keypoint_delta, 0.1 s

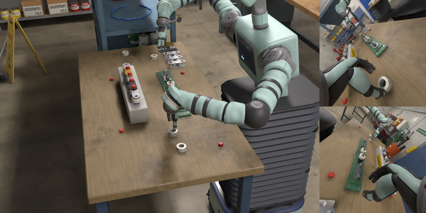R -17 805 1830, 0 100 0, -28 0 -96, 31, tips 13 18 104, 20 61 105, 5 61 105. L 14 886 1282, 0 100 0, 19 0 -98, 54, tips 13 -6 105, 20 -73 105, 6 -72 105. Base. Camera 936, -2 53 85, 100 4 0

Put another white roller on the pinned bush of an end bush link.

R500500500498500496501500505t500500500i501500500m500500500 L499506495502500495500500504t500500500i500500500m500500500 B500500500
